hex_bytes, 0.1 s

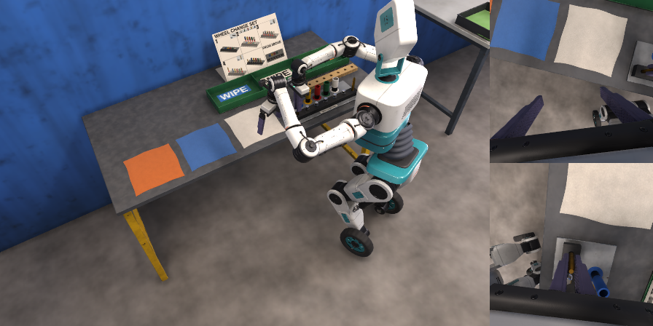R 164 1368 1542, 0 100 0, -47 0 89, 13. L 10 1245 1310, -16 98 13, 64 0 76, 128. Base. Camera 2264, -6 76 65, 100 8 0

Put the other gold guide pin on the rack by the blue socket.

800800800800800800BD9800800800800800800000800800800
